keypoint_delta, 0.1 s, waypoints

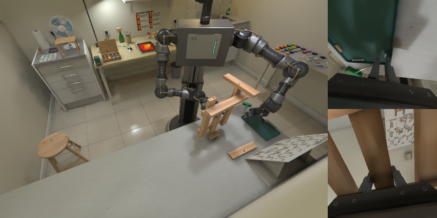R 345 724 633, 50 -1 -86, 86 0 50, 48. L 664 945 793, -8 89 45, -98 0 -19, 15. Base. Camera 975, -1 73 69, 100 2 0

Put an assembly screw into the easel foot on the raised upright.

R499503500508502506491502496 L501510499500501500500501500 B500500500
